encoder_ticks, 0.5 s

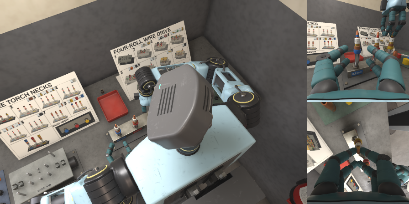R joints 61 25 -71 117 -112 106 105, 363 -38 182, 0 0 -100, -93 36 0, 4, tips 18 -9 132, 19 11 131, -19 5 130, -19 -6 130. L joints 29 55 -121 111 -101 -91 -141, 290 151 120, 90 -38 22, -39 -92 0, 42, tips 19 29 131, 19 -30 132, -19 -29 131, -19 29 131. Torso joints 781. Base. Camera -88 165 1079, 45 -23 -86, -49 -87 -2
2742,2336,1244,3374,779,3254,3240,4,18,-9,132,19,11,131,-19,5,130,-19,-6,130,2379,2676,675,3313,896,1007,449,42,19,29,131,19,-30,132,-19,-29,131,-19,29,131,781,0,0,2048

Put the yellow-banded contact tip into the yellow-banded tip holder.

2714,2335,1275,3364,758,3275,3507,0,18,2,127,18,-8,122,-19,-9,123,-19,7,123,2379,2676,675,3313,896,1007,449,42,19,29,131,19,-29,131,-19,-28,131,-19,29,131,781,0,0,2048
